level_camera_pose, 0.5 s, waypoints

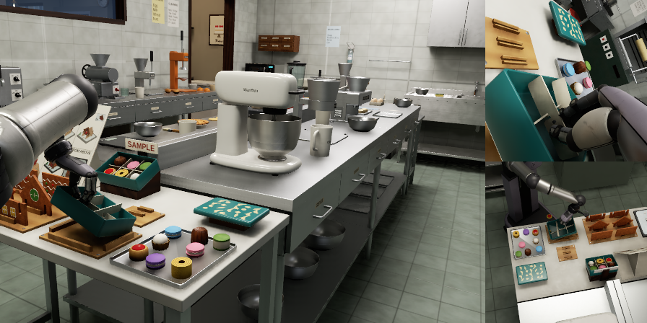R -372 355 956, -1 99 -14, 100 0 -3, 0, tips 14 33 104, 19 45 106, 4 41 104, -10 38 101. Base. Camera 441, 1 25 97, 100 -4 0
R407589489499599486600500497000t500500500i500500500m500500500r500500500 B500500500

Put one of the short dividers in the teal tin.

R423587502509599489578500563000t499512495i498490495m500498499r501499499
